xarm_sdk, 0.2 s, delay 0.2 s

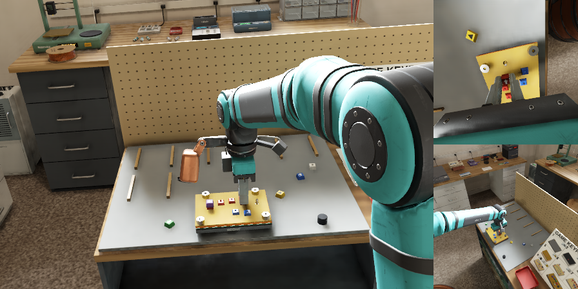R 740 -94 794, 0 1 -100, -93 38 0, 17. Base. Camera -30 287 1412, 81 -34 -49, -42 -91 -6
arm.set_servo_cartesian([740.0, -93.8, 794.1, 180.0, 0.3, -112.2])
arm.set_gripper_position(133)
base.move(0.0, 0.0, 0.0)

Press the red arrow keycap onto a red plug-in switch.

arm.set_servo_cartesian([739.5, -94.7, 786.0, 179.9, 0.3, -112.2])
arm.set_gripper_position(80)
base.move(0.1, 0.0, 0.0)
